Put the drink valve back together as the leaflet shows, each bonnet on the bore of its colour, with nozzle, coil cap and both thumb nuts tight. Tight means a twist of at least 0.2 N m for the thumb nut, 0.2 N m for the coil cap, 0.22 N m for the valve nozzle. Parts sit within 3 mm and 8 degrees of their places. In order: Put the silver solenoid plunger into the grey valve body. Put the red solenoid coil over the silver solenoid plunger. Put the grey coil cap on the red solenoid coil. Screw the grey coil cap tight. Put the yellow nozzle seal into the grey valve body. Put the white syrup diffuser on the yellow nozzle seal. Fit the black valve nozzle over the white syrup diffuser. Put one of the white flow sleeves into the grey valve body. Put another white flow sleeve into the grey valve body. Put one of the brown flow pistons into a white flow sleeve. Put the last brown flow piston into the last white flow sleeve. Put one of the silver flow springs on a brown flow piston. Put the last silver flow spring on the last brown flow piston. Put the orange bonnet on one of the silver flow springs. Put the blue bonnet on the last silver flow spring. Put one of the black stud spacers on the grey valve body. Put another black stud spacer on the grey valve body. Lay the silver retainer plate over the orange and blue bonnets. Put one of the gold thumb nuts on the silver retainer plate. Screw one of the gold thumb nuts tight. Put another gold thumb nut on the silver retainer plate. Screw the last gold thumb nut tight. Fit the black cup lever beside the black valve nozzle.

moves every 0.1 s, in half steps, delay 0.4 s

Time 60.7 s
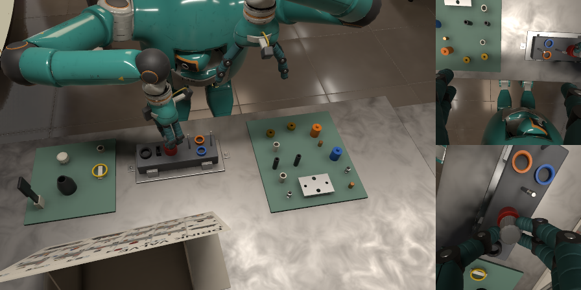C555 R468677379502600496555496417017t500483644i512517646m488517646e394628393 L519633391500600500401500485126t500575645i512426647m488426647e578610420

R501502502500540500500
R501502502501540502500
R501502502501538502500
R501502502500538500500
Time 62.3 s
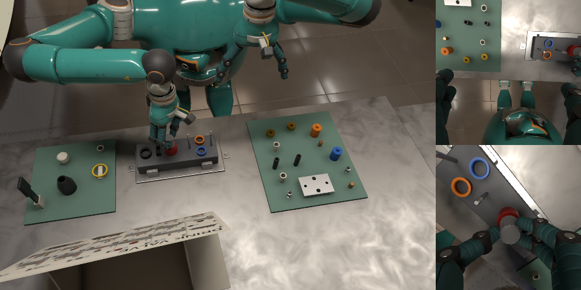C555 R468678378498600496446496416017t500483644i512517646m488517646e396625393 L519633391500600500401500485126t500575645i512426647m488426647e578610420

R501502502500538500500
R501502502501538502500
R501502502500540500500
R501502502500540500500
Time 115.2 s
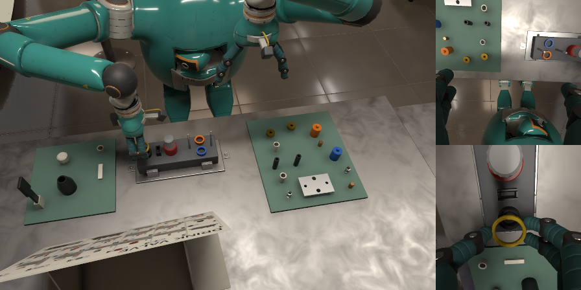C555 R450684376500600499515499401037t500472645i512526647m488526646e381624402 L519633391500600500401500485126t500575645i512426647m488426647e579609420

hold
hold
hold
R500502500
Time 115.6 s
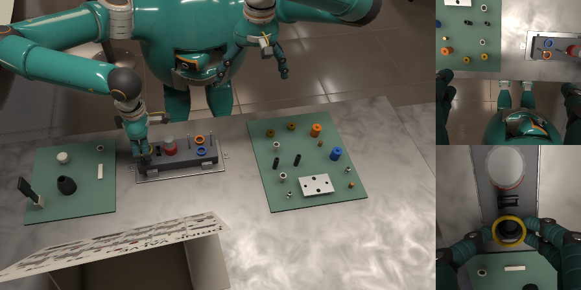C555 R451686376500600499515499401037t500472645i512526647m488526646e381625402 L519633391500600500401500485126t500575645i512426647m488426647e579609420

R500504500502500499500
R500504500
R499502498
R499502498
R500504500
hold
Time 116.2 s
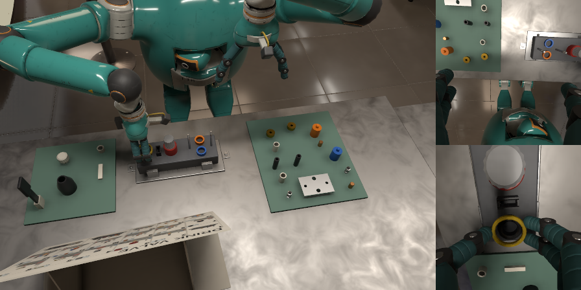C555 R451687376501600500515500401037t500472645i512526647m488526646e381625402 L519633391500600500401500485126t500575645i512426647m488426647e579609420

R500504500
hold
R500504500
hold
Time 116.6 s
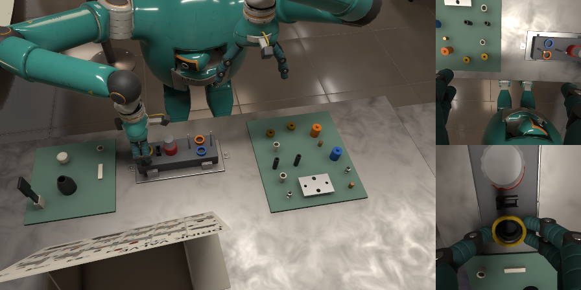C555 R451687375501600500515500401037t500472645i512526647m488526646e381625402 L519633391500600500401500485126t500575645i512426647m488426647e579609420

R500504500
hold
R500504500
hold
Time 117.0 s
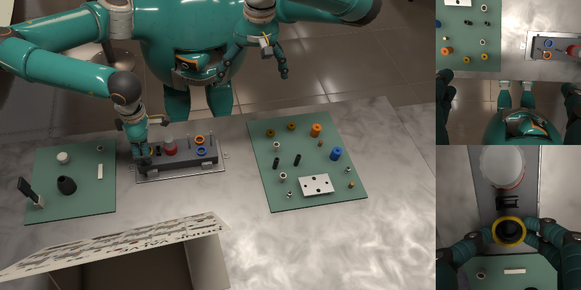C555 R451688375501600500515500401037t500472645i512526647m488526646e381625401 L519633391500600500401500485126t500575645i512426647m488426647e579609420

R500500500
hold
hold
hold
hold
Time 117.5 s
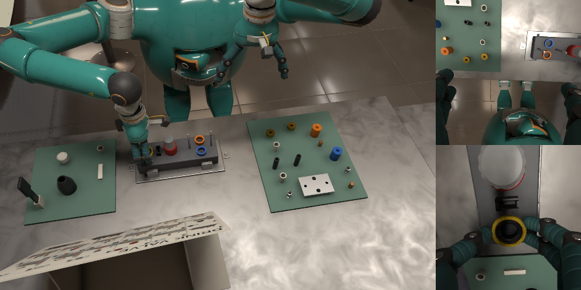C555 R451688375501600500515500401037t500472645i512526647m488526646e381626401 L519633391500600500401500485126t500575645i512426647m488426647e579609420

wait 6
Rt500506499m500496499
Rt500503500i500498500m500498500
Rt500499500i500501500m500501500
Rt500498500i500502500m500502500
R500500500t500497500i500503500m500503500
Rt500497500i500504500m500504500
hold
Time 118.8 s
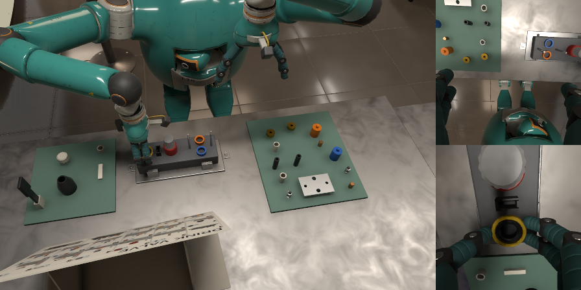C555 R451688375501600500515500401037t500472646i512526647m488526646e381626401 L519633391500600500401500485126t500575645i512426647m488426647e579609420

hold
hold
hold
hold
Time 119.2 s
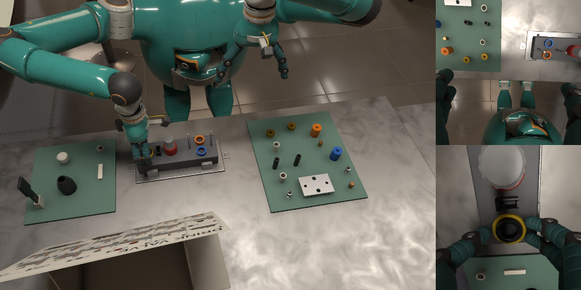C555 R451688375501600500515500401044t500469646i512529647m488530647e381626401 L519633391500600500401500485126t500575645i512426647m488426647e579609420

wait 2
R500494500
R500488500
R500482500i500501500
R501478502
R500478500
R500480500
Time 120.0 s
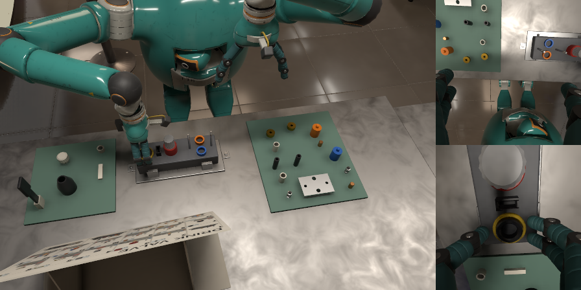C555 R451687375501600500515500401046t500468646i512531647m488531647e381625402 L519633391500600500401500485126t500575645i512426647m488426647e579609420

R500488500
hold
hold
R496498500t500501500i500499500m500499500
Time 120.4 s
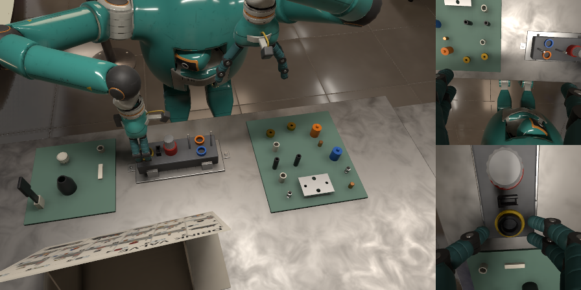C555 R451683375501600500515500401046t500468646i512531647m488531647e381624402 L519633391500600500401500485126t500575645i512426647m488426647e579609420

R489498501t500505499i500496499m500497499
R479498502t500502500i500497500m500498500
R469496500t500503500i500497500m500497500
R455494500t500499500i500499500m500499500
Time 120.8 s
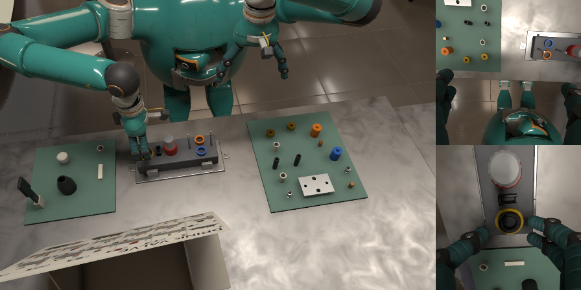C555 R451682375501600500515500401046t500468646i512531647m488531647e381624402 L519633391500600500401500485126t500575645i512426647m488426647e579609420

R447496502501500502500
R444498503t500499500
R441498502i500501500m500501500
R441500502
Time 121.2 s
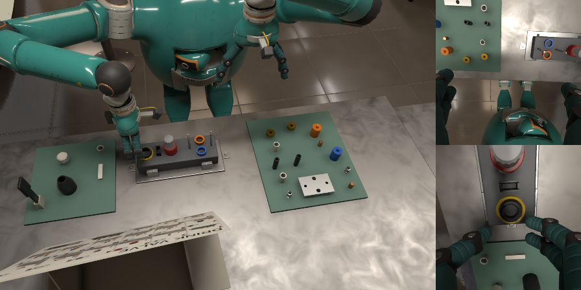C555 R444681376501600500515500401040t500471645i512528647m488528646e376624406 L519633391500600500401500485126t500575645i512426647m488426647e579609420

R442504504
R442506504
R442506504
R442506504
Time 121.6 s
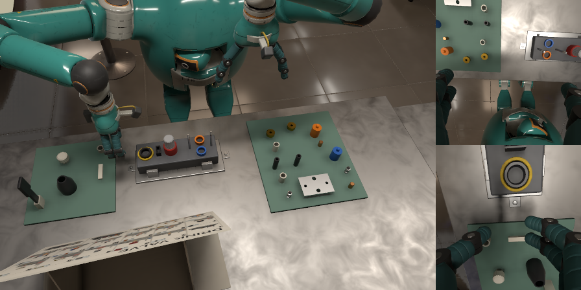C555 R432681376500600500515500401041t500470645i512528646m488528646e367625414 L519633391500600500401500485126t500575645i512426647m488426647e579609420

R444504503
R443504502
R441504502
R442504504
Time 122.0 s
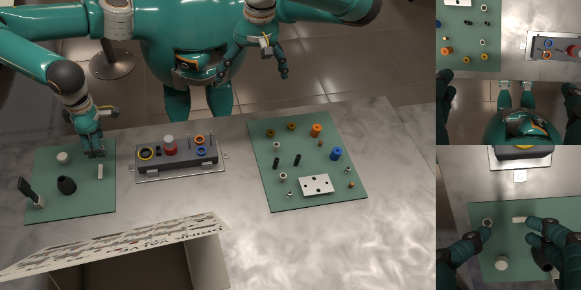C555 R419682377500600500515500401042t500470645i512529646m488529646e360626424 L519633391500600500401500485126t500575645i512426647m488426647e579609420

R442506504
R442506504
R444506503
R450516502
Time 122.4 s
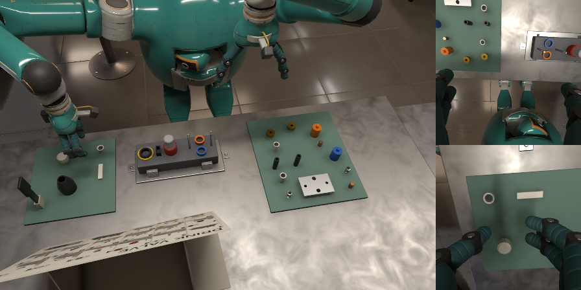C555 R406683378500600500515500401042t500470645i512529646m488529646e356626433 L519633391500600500401500485126t500575645i512426647m488426647e579609420

R459528502
R476534501
R491534500
R500526500
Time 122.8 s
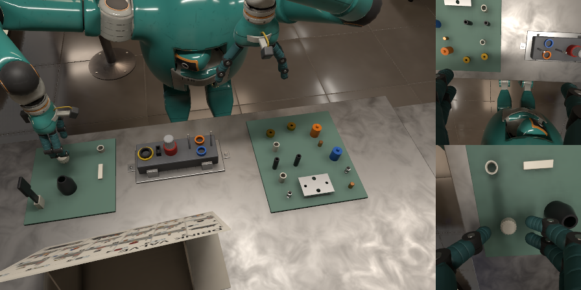C555 R394685379500600500515500401042t500470645i512529646m488529646e353627441 L519633391500600500401500485126t500575645i512426647m488426647e579609420

R502514499
R500506500500498500500
hold
hold
